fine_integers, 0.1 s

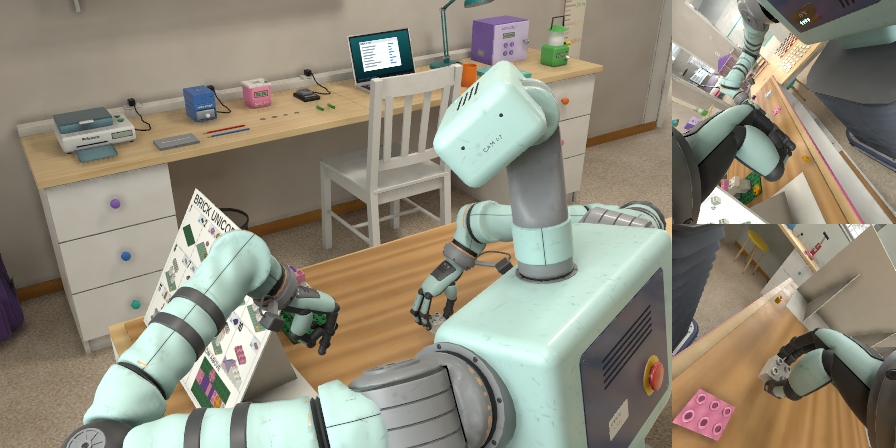R 376 -234 68, 1 3 -100, 39 92 3, 28, tips 13 18 105, 20 59 105, 6 59 105. L 349 99 211, -1 -3 -100, 26 97 -3, 0, tips 18 -37 67, 15 -40 105, 5 -37 63. Base. Camera -204 643 797, 61 -65 -45, -74 -67 -4
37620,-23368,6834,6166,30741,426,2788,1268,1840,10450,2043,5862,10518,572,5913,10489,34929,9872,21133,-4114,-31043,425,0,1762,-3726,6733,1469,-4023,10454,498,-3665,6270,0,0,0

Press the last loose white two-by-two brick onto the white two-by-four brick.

38680,-22862,7437,6166,30743,429,1332,1361,2518,10265,1995,5458,10444,556,5613,10414,34892,9871,21155,-4116,-31047,433,0,1844,-3763,6728,1463,-4008,10518,496,-3664,6259,3,-16,1
